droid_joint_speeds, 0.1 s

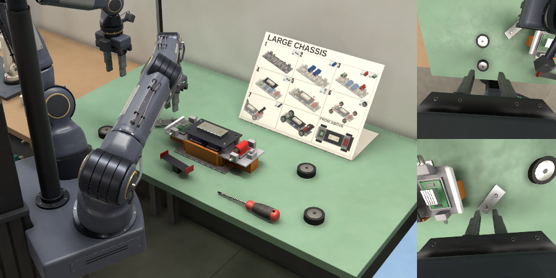R joints -43 84 22 35 -35 81 -140, 464 267 71, 0 0 -100, -34 94 0, 24. L joints 1 -8 -9 115 -22 71 19, 310 330 217, 0 0 -100, 37 -93 0, 48. Torso joints 530. Base. Camera -327 -1349 1101, 42 73 -54, 86 -50 -1

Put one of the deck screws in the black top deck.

[-0.01, 0.02, -0.01, 0.02, 0.00, -0.04, 0.02, 0.78, 0.00, 0.00, 0.00, 0.00, 0.00, 0.00, 0.00, 0.56, 0.000, 0.000, 0.000, 0.00]
